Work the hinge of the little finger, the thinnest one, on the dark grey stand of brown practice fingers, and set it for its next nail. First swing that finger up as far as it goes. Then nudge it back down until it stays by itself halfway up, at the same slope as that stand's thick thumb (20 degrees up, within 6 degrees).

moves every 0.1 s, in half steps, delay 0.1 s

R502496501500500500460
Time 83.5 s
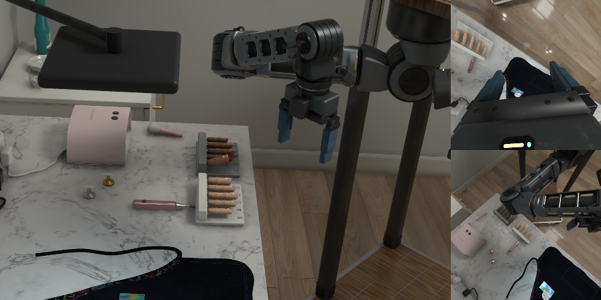C530 R554684571500600500572500431094e519666643

R496500517500502500460e500488529
R487504542501506498460e505466570
R477508568501510498500e513452611
R469514587501514496460e527446637
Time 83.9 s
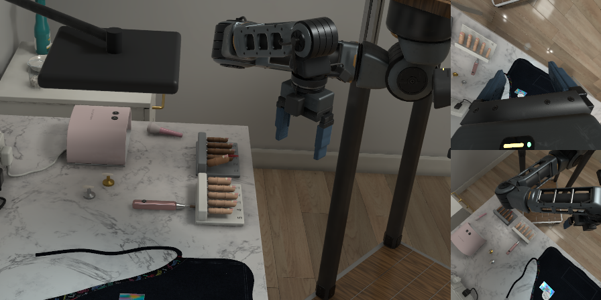C530 R551686577501600501570500429084e519662651

R465516597502516494460e542440647
R465514601503516495460e558434641
R464514599503516495460e566444629
R464514596501516496468e560480609
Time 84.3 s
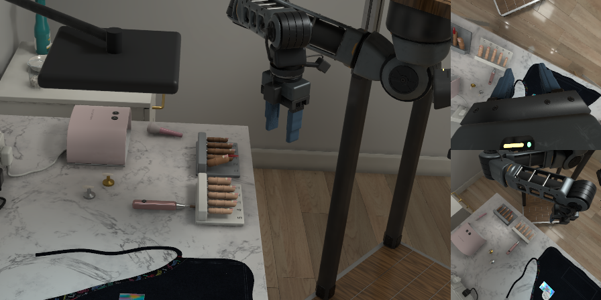C530 R544690598504600502562499421048e528649681

R464516596502516497500e552516596
R463522597503516495500e561506590
R463522600503516495500e568492585
R465520601502516497500e565504576
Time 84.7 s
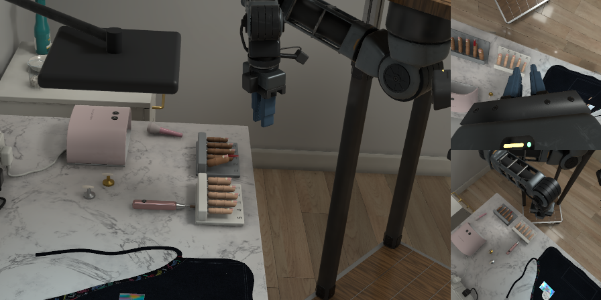C530 R535695619509600502551498414021e542648703

R466520600502516497500e559522567
R465522597503516495500e558518557
R468522593503516495500e562490548
R469524595502516497500e560488544
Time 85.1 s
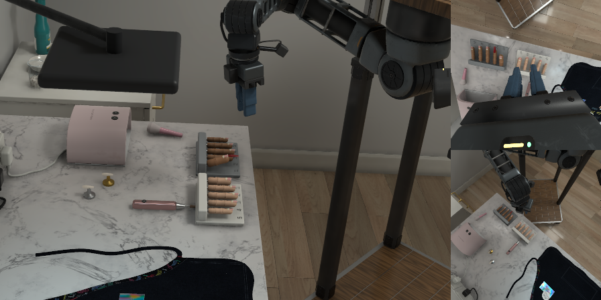C530 R527700640513599502540497409021e556651719

R470526593504516498500e551506538
R472532594504516498500e543522533
R473534592503516495500e540528531
R475536593502516497500e537526527
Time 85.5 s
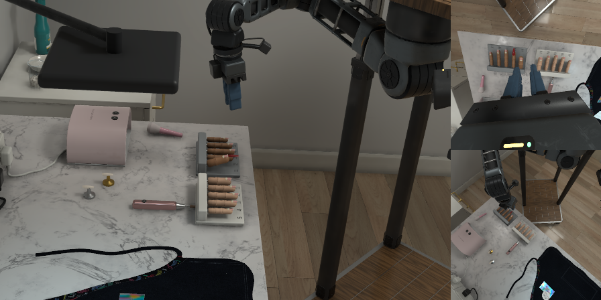C530 R520707661516599503529498404021e568652728

R476546592502516497500e533530522
R477550590503516495500e527530518
R480560582505516496500e520532513
R483568577504516498500e517538514
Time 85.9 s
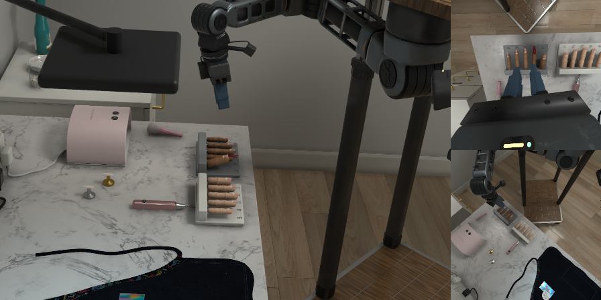C530 R515718681521598502517498401021e575658733

R491576566502514497500e515544510
R499578552502514497500e513542509
R507570533504512498500
R511552517503510499500
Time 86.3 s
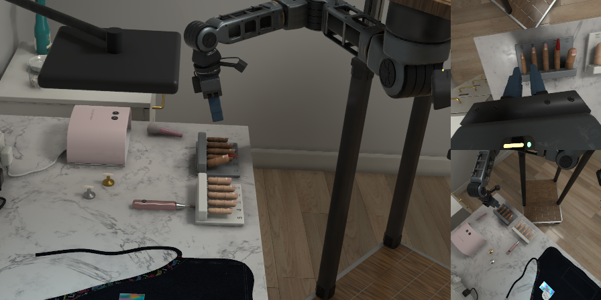C530 R513735694524597501506499400021e578668735

R509536504
R503512502
hold
R503496499
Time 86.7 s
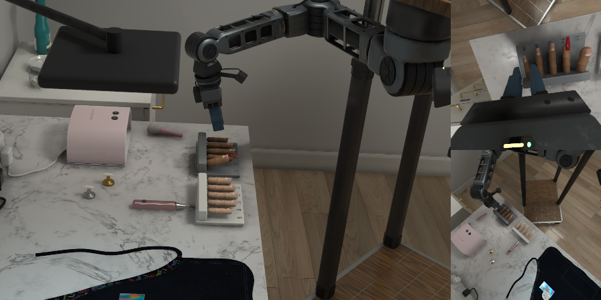C530 R514741695524597501503500400021e580672735

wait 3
R504494501
R504492501
hold
hold
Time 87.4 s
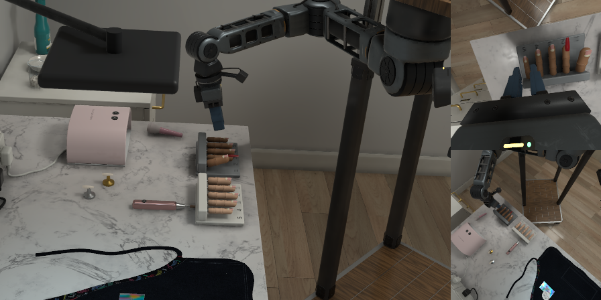C530 R515741695524597501503500400021e580672736

hold
R507526497500502500500
R510552495
R510548495e503526499
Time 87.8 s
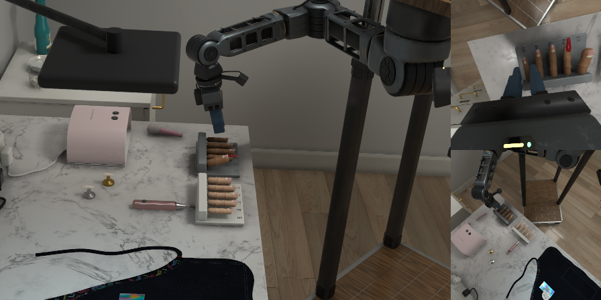C530 R515745695524597501502500400021e580674736

R508530498500500500490e500512500
R507516500
R506510499
R506502499
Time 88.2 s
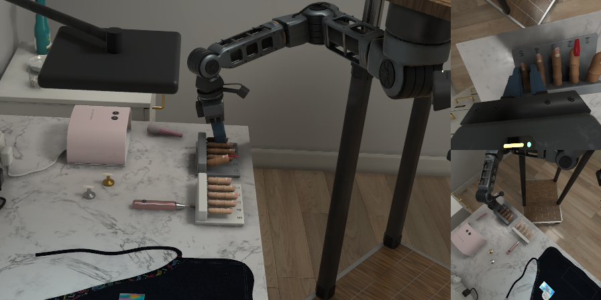C530 R517752694525597501502500400021e580678735

hold
hold
R501498498
R501498498499500502497
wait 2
R501498498500500500500
hold
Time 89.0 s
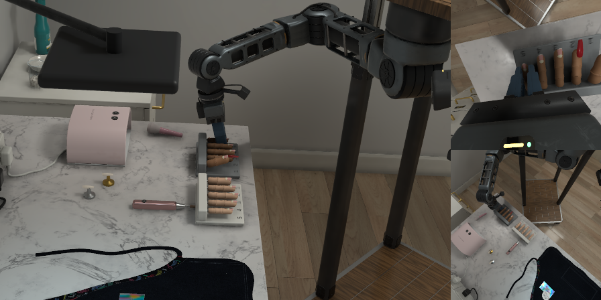C530 R517752694525597501502500400013e581678736

hold
R503494499498500492500
R503490499499500483500
R502488501500500474500
R502486501500500467500
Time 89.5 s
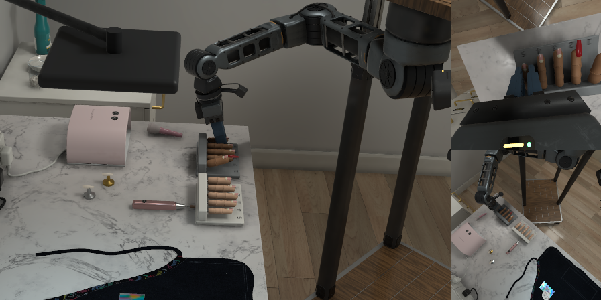C530 R517752694531595500502500400013e578678734

R501486503500500464500e436480466
R499486502501500465500e434466462
R497486501501500465500e433468456
R497486501501500465500e432478453
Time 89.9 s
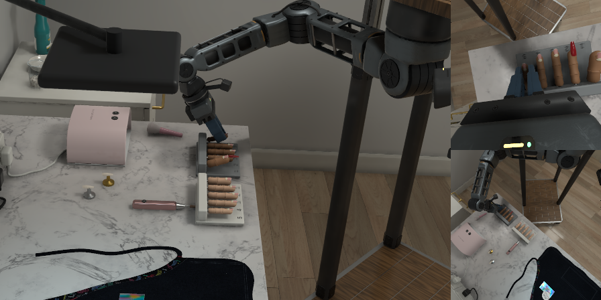C530 R517749694554584500502499400013e565674727

R497486501501500465500e435484450
R496486499501500465500e440492446
R496486499501500469500e445492452
R498488499501500477500e458496458
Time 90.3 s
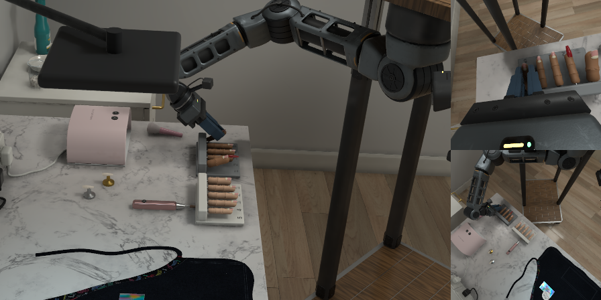C530 R516747694575566500502499400013e551671717

R500492500501500484500e471502474
R500492500501500491500
R502494501501500496500
hold
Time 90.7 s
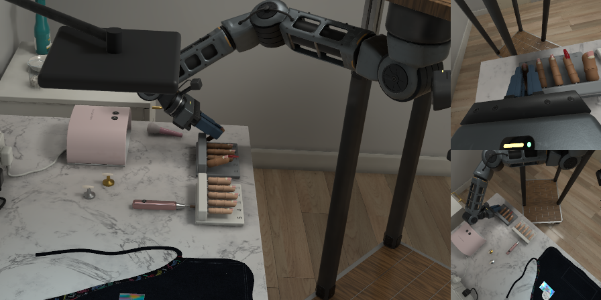C530 R515746694583556501501499400013e545671710

hold
R500494500500500493500e481490478
R497492501502500487500e464482460
R497492498e475488469
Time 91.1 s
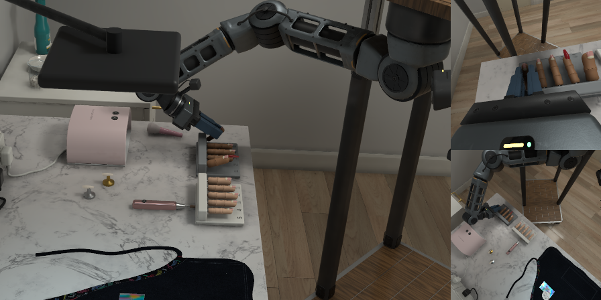C530 R515745694585553500501499400013e543670708

hold
R502496501
hold
hold
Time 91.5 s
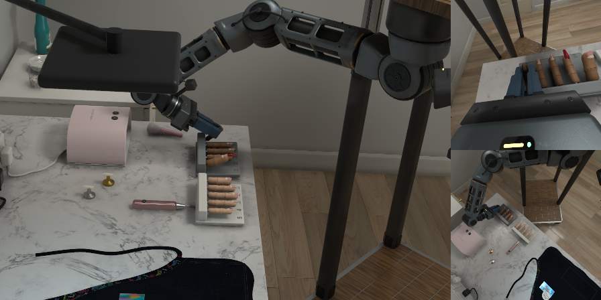C530 R515745694587550501501499400013e540669705

R504498501501500510500
R506500499501500520500
R507504500500500529500
R507506500499500535500
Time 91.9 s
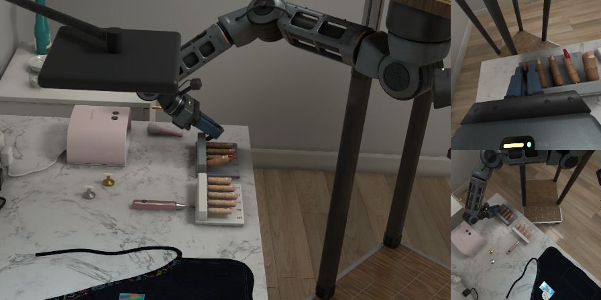C530 R515746694581558501502500400013e543666708

R507506500498500537500
R507504500499500535500e544454536
R504502501500500526500
R504500501499500516500
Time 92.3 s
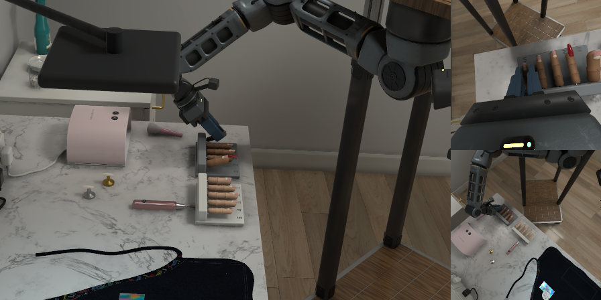C530 R516748694564577501502500400013e552657716

R503496499499500509500
hold
hold
R502496501
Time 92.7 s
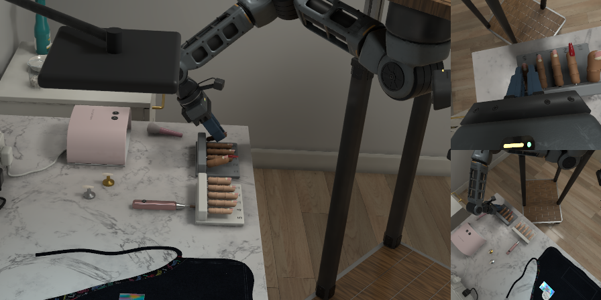C530 R516748694559580501502500400013e555654718

R502496501500500500507
hold
hold
hold
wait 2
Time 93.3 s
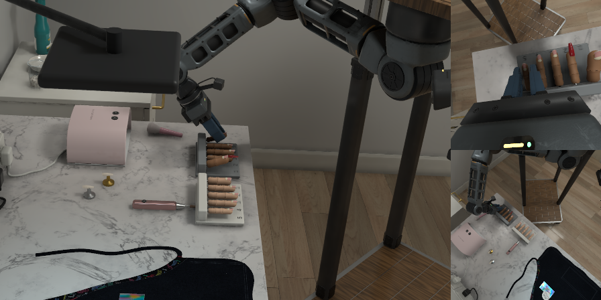C530 R516748694560580501502500400020e554654718

R502494501
R494484501
R483470501
R467450500
R453432498499500502522
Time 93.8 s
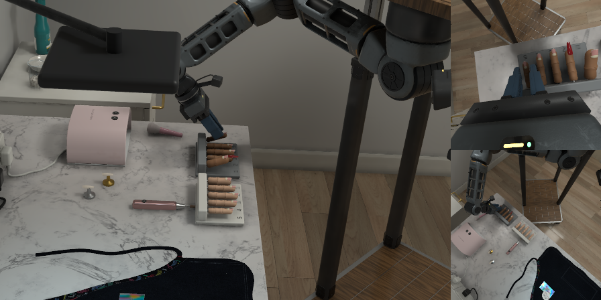C530 R514745694560580501502500400020e554653718

R451428499e477474473
R455432499500500500500e476476470
R469450496e481484478
R485470497
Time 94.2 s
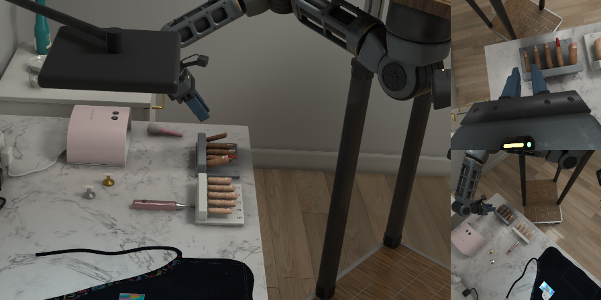C530 R504731694559581501502499400029e550648712

hold
R502496501
hold
hold
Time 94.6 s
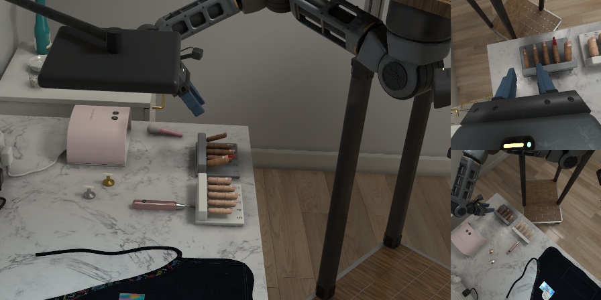C530 R501728694559581501502499400042e549647711

hold
hold
hold
hold
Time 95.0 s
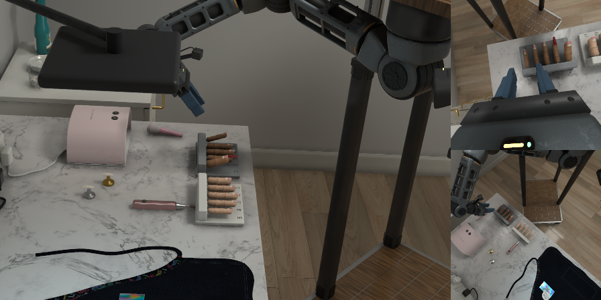C530 R501728694559581501502499400042e548647711

hold
hold
hold
hold
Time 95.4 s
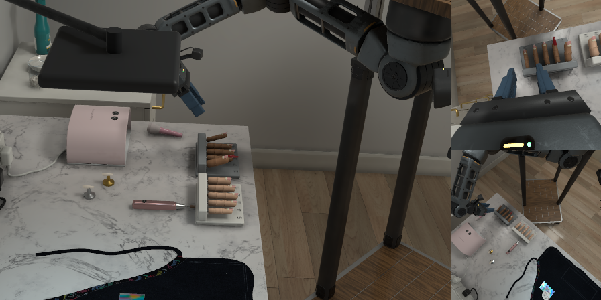C530 R501728694559581501502499400042e548647711

done
